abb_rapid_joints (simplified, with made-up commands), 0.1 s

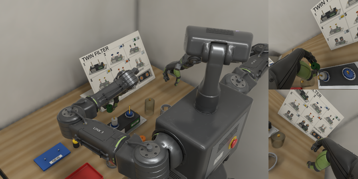R joints 109 91 -121 118 -119 47 -141, 426 -411 952, 0 1 -100, 100 -2 0, 42, tips 15 18 125, 23 75 125, 6 75 125, -10 40 66, -21 39 60. L joints 83 9 -89 97 47 -100 102, 490 -32 983, 1 0 -100, -96 -29 -1, 20, tips 15 -28 124, 24 -64 125, 7 -64 125, -10 -43 56, -22 -42 51. Torso joints 455. Base. Camera -261 610 1862, 53 -57 -62, -73 -69 1
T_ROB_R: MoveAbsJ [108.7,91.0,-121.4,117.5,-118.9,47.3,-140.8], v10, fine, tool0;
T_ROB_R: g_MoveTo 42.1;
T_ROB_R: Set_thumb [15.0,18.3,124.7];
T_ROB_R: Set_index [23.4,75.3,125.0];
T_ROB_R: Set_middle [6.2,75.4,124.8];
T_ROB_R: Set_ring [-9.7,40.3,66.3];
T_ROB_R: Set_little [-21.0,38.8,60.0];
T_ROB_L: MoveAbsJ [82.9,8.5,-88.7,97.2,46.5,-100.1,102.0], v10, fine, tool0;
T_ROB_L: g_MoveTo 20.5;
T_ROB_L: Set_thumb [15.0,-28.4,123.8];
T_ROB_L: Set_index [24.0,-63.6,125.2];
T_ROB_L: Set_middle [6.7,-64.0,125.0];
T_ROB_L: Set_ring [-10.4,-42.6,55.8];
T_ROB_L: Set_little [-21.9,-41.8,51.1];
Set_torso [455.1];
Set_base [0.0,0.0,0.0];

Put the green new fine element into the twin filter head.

T_ROB_R: MoveAbsJ [108.8,91.0,-121.3,117.6,-118.8,47.4,-140.8], v10, fine, tool0;
T_ROB_R: g_MoveTo 42.6;
T_ROB_R: Set_index [23.4,75.8,125.0];
T_ROB_R: Set_middle [6.1,75.4,124.7];
T_ROB_R: Set_ring [-9.7,40.4,66.3];
T_ROB_R: Set_little [-20.8,38.7,60.0];
T_ROB_L: MoveAbsJ [82.6,-0.9,-88.1,90.9,46.5,-103.3,104.7], v400, fine, tool0;
T_ROB_L: g_MoveTo 5.9;
T_ROB_L: Set_thumb [16.0,-40.0,120.9];
T_ROB_L: Set_index [23.1,-58.3,123.7];
T_ROB_L: Set_middle [6.5,-59.1,123.3];
T_ROB_L: Set_ring [-10.6,-42.8,55.3];
T_ROB_L: Set_little [-21.2,-41.0,52.0];
Set_base [0.0,-0.1,0.0];
